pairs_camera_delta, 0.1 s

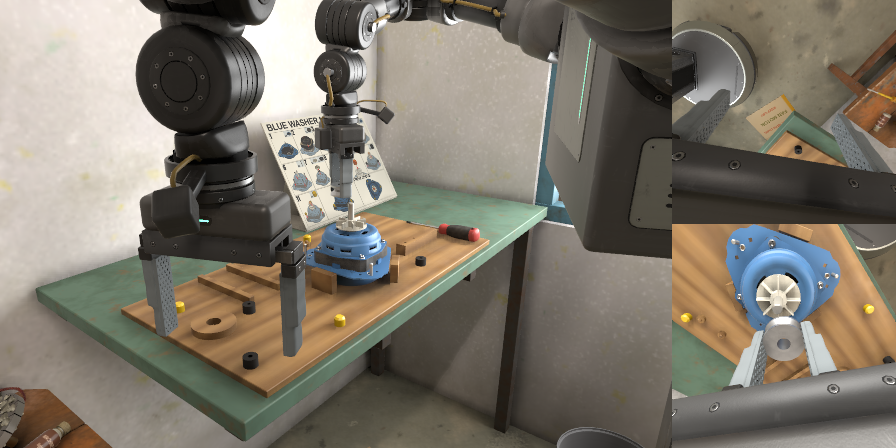R 9 -66 936, 1 95 32, 36 29 -89, 37. L -94 91 436, 1 95 32, -96 -8 27, 110. Base. Camera 430, -1 -95 -32

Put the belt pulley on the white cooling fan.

R: position x=+0 y=+0 z=+4 rotation rx=+0.3 ry=+0.1 rz=-0.2 grip=-8 | L: position x=-1 y=+1 z=-1 | base forward=+0 left=+0 turn_left=+0.0
